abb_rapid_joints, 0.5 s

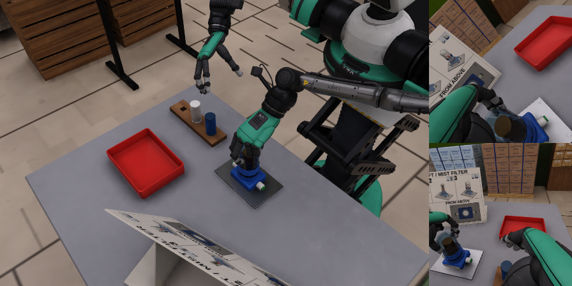R joints 62 92 -40 132 -82 46 -125, 450 -186 192, 0 64 -77, 100 0 0, 96, tips 15 -12 123, 21 106 124, 4 106 125, -13 107 122, -28 104 102. L joints 126 29 -110 111 72 -70 86, 520 20 118, 0 -1 -100, -100 1 0, 48, tips 15 -13 124, 24 -75 125, 6 -76 125, -10 -43 56, -22 -42 51. Torso joints 204. Base. Camera 904 468 809, -36 -57 -74, -82 57 -5
T_ROB_R: MoveAbsJ [62.4,91.6,-40.5,131.6,-81.7,46.0,-124.9], vmax, fine, tool0;
T_ROB_R: g_MoveTo 96.0;
T_ROB_R: Set_thumb [15.0,-12.0,123.1];
T_ROB_R: Set_index [21.1,105.6,124.2];
T_ROB_R: Set_middle [4.0,106.2,125.3];
T_ROB_R: Set_ring [-12.5,106.7,121.6];
T_ROB_R: Set_little [-28.1,104.4,102.2];
T_ROB_L: MoveAbsJ [126.4,29.5,-110.1,110.6,71.5,-69.5,85.7], vmax, fine, tool0;
T_ROB_L: g_MoveTo 47.5;
T_ROB_L: Set_thumb [15.2,-13.3,124.5];
T_ROB_L: Set_index [24.5,-75.5,125.4];
T_ROB_L: Set_middle [6.1,-76.2,125.3];
T_ROB_L: Set_ring [-9.9,-43.2,55.7];
T_ROB_L: Set_little [-21.8,-42.1,50.5];
Set_torso [204.5];
Set_base [0.0,0.0,0.0];

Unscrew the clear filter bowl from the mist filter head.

T_ROB_R: MoveAbsJ [62.4,91.7,-40.5,131.8,-81.8,45.9,-124.8], vmax, fine, tool0;
T_ROB_R: Set_thumb [14.9,-11.9,123.1];
T_ROB_L: MoveAbsJ [126.6,22.2,-109.6,106.0,74.7,-82.7,104.6], vmax, fine, tool0;
T_ROB_L: g_MoveTo 33.0;
T_ROB_L: Set_thumb [17.6,-50.7,114.0];
T_ROB_L: Set_index [21.7,-55.2,120.5];
T_ROB_L: Set_middle [5.7,-56.5,118.6];
T_ROB_L: Set_ring [-10.3,-42.7,55.7];
T_ROB_L: Set_little [-21.1,-41.3,51.1];
Set_base [-0.1,0.0,0.0];
